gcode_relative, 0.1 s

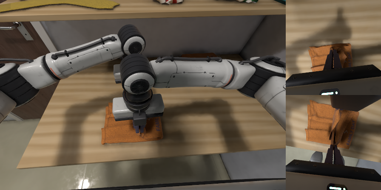R 323 -1 874, 0 0 -100, 7 -100 0, 5. L 476 11 874, 9 0 -100, 7 -100 0, 3. Base. Head -3 52. Camera 145 -4 1293, 62 -3 -78, -5 -100 0

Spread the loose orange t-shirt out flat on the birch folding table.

T1 G91 G1 X0.0 Y-5.7 Z0.1 A0.3 B0.0 C-1.3 S0.0
T2 G91 G1 X-0.2 Y-7.7 Z0.4 A0.3 B-0.2 C-0.8 S0.0
M100 (base) 0.0 0.0 0.9
